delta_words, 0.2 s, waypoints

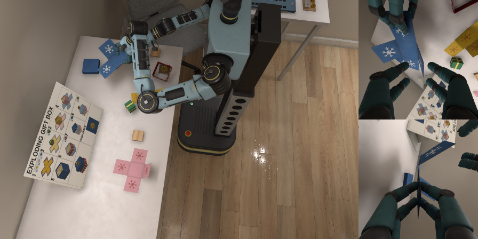R -225 1163 859, -87 32 -37, -28 -95 -15, 0, tips 19 -5 130, 19 6 131, -19 5 131, -19 -7 130. L -237 1085 753, -41 91 4, 60 30 -74, 35, tips 19 26 131, 19 -26 131, -19 -25 131, -19 25 131. Base. Camera 2118, 2 93 37, 100 -2 0

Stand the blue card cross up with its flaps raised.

R right 0t500514493i500479488m500479488r500520489 L right 2 up 5 away 1 tipaway 0 open 1t500500500i500500500m500500499r500501500 B500500500
